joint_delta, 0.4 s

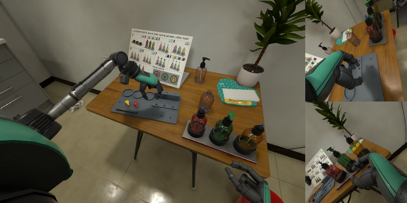R joints 8 61 -67 120 98 49 26, 376 -102 818, 53 84 -14, 84 -54 0, 15, tips 15 32 124, 23 62 125, 6 62 125, -10 40 66, -21 39 60. L joints 34 49 -19 95 79 -75 -39, 523 269 878, 1 -2 -100, -56 83 -2, 33, tips 15 -23 125, 24 -71 126, 6 -70 125, -10 -40 66, -21 -39 60. Torso joints 248. Base. Head 27 39. Camera 128 39 1303, 61 35 -71, 45 -89 -5

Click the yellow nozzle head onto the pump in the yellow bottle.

R500500500500500500500501t500500500i500500500m500500500r500500500l501500500 L447537551406520544440501t500499500i500500500m500500501r500500500l500500501 B500500500
